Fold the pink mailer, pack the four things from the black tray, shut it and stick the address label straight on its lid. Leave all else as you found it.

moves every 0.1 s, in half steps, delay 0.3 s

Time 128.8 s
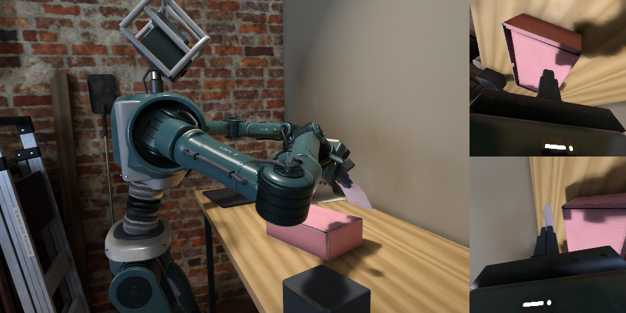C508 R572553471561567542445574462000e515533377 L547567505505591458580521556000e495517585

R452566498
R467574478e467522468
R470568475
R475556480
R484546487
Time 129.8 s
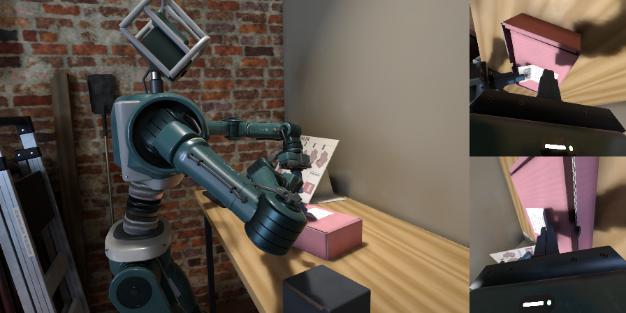C508 R545575480560567543445575462000e510546381 L547567505505591458580521556000e495517585

L541522458525506518500
L548524445531508523500
L545522447531508521500
L536524455528508517500
L526528466520506511500
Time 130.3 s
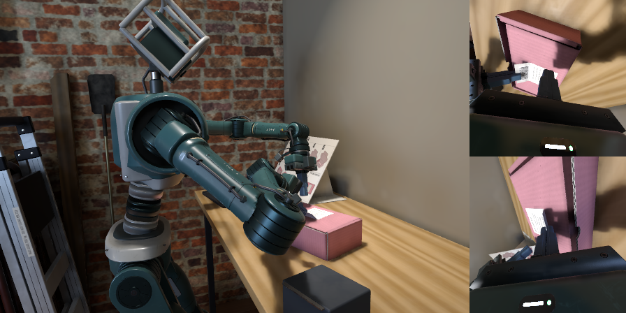C508 R545575479560567543445574461000e510546381 L551570501498594467580522557000e502516575

L513530482511502506500
L505528495
L502516500
L500506500
hold
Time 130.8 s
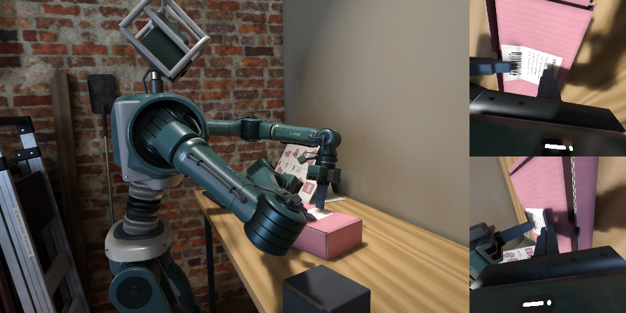C508 R545575479560567543445574461000e510546381 L560577490482598487579522557000e512516545

hold
R500500500500500500514
R500500500500500500512
hold
hold
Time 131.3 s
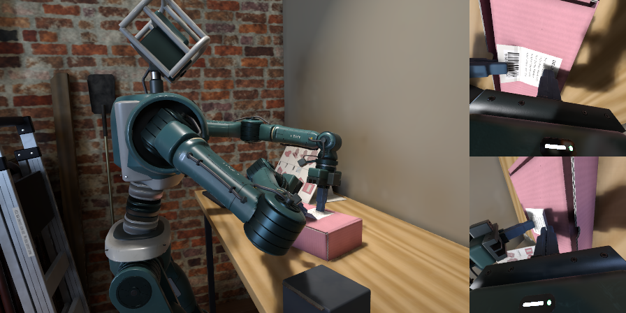C508 R545575479561567543445574461000e510546381 L560579490483598488580521557000e512517545

R491490494
R475470482
R489462456495500507500
R533474424485500520500
R568482406479500529500 L500498500
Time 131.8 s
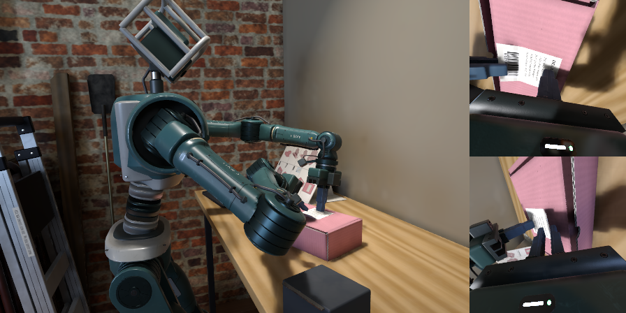C508 R544575479561567543445574461012e510546380 L560578490483598488580521557000e512517545

R581482400479500531500 L502488500
R581482400479500531500 L493482495
R578484395478500533500 L476490484
R556488420484500526500 L475506482
R525494461 L489524490
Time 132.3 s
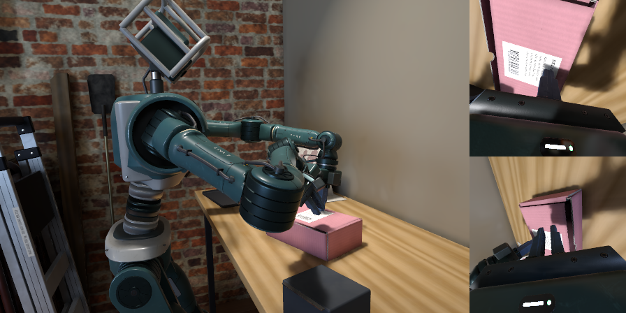C508 R554568459547582533433557452012e507530368 L560578490483598488580521557000e512516545

L500524500
hold
L500498500
L500486500
L491480492
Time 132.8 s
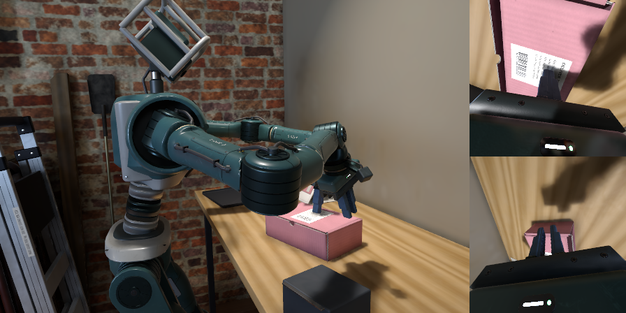C508 R566565442532592523425539447012e508524367 L556579488483598487580521557000e512517546

L475488482
L475506480
L493524491
L502526498
L502512502
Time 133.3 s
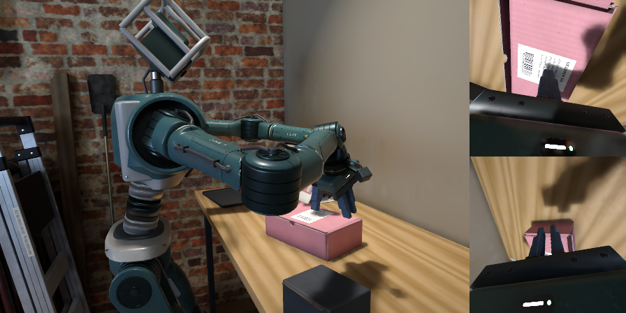C508 R566565442532592523425539447012e508525367 L554576486483598488580521557000e512516547

L500500502
L498488502
L488482496
L470488485
L470506485
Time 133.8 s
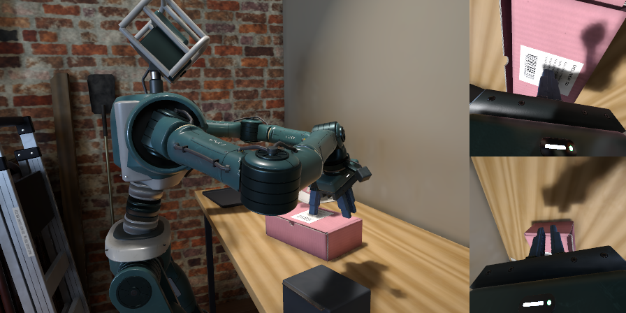C508 R566565442532592523425539447012e508524367 L553579485483598487580521557000e511517547

L489524492
L502526498
hold
L504500499
R502502500500500502500 L504486499
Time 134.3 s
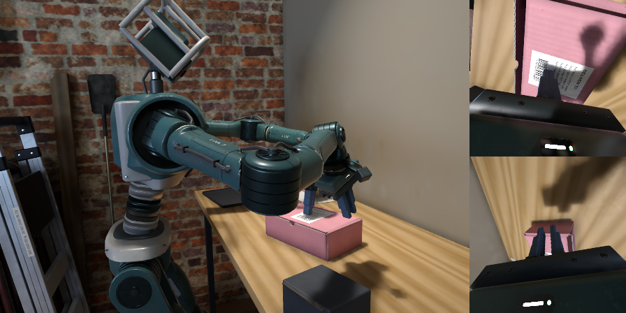C508 R566565442532592523425539447012e508525367 L548579482483598488580521557000e511517548

L495482493
L474488484
R500500500 L473506481
L489522490
L500524498
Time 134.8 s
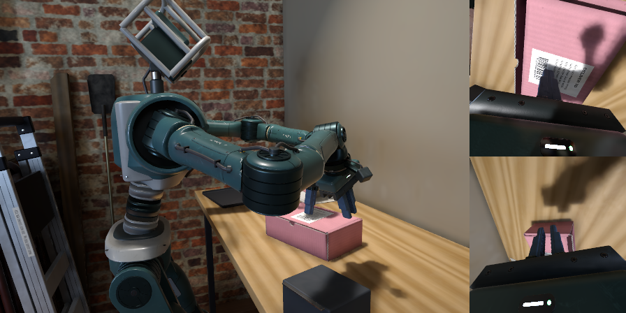C508 R566565443531592523425539447012e508525367 L548577482483598488580521557000e511516548

hold
L502500502
L502486502
L492482497
R500498500 L474488484
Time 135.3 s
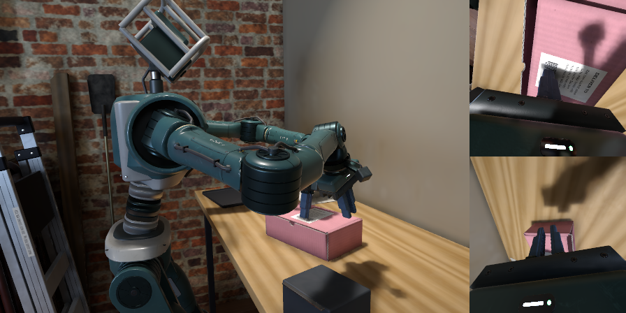C508 R565565443531592523425539447012e508525367 L545579479483598487580521557000e511517547

L473504481
L489522490
L500524500
hold
L500492502
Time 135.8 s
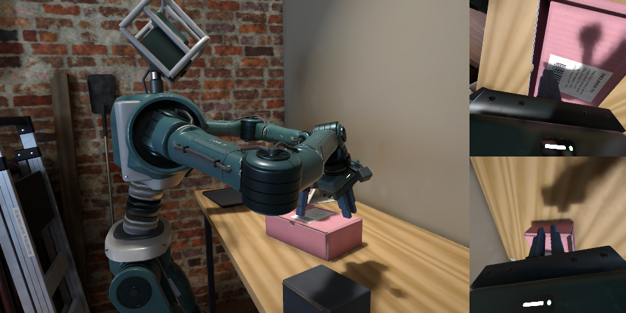C508 R566565442531592523425539447012e508525367 L541577477483598488580521557000e511516548

L497470504
L498462502
L498476502
hold
hold
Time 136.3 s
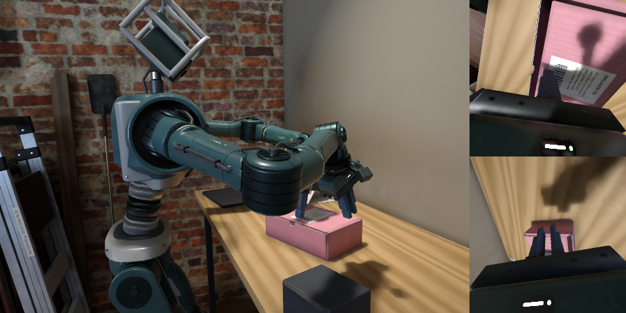C508 R566565442531592523425539447012e508525367 L541577477483598488580521557000e511516548

hold
hold
R500500500500500500538 L479470531500500500540
L457444564500500500540
L443444586500500500540
L436458593500500502539
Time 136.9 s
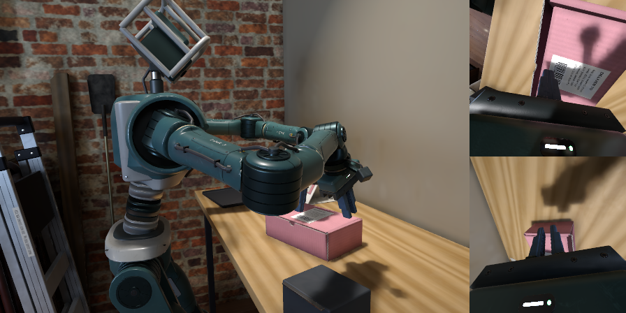C508 R566565442531592523425539447012e508525367 L540574477483598488580521557000e511515549

L431464600
L433466600e443476600
L457478564
L484492522502500500500
hold
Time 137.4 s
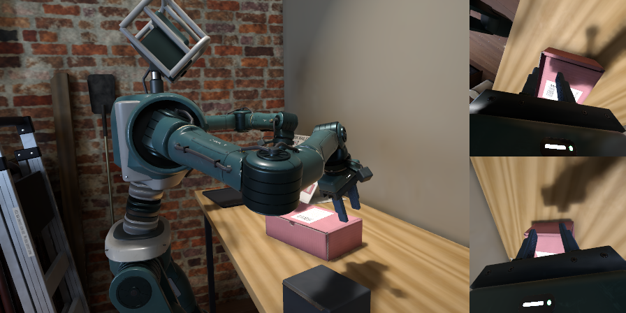C508 R566565442531592523425539447049e508525367 L525561499483598487580521557038e503508575

hold
hold
hold
hold
hold
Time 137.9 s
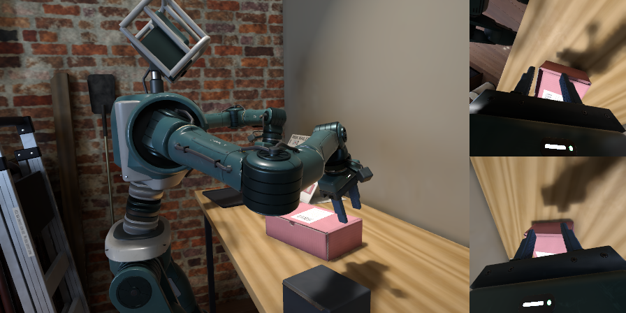C508 R566565442531592523425539447050e508524367 L520558507483598488580521557050e498506583

hold
hold
hold
hold
hold
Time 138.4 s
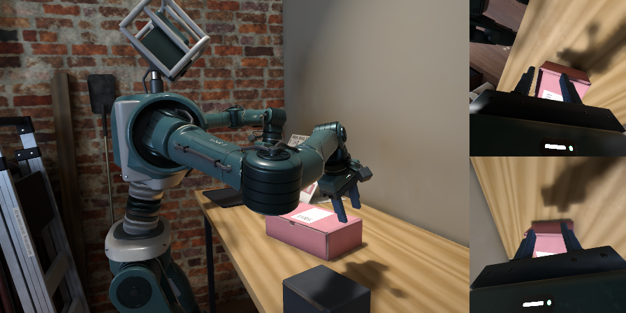C508 R566565443531592523425539447050e508524367 L520558507483598488580521557050e498506582

hold
hold
hold
hold
hold
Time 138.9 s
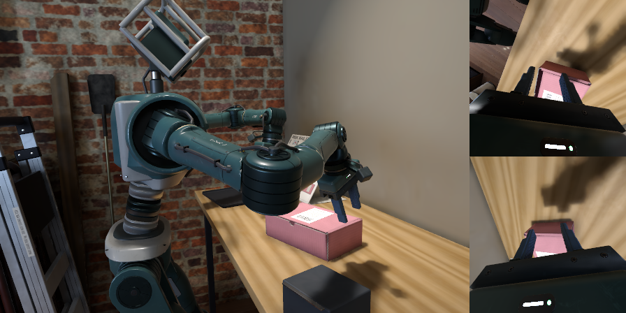C508 R566565443531592523425539447050e508524367 L520558507483598488580521557050e498506582

done
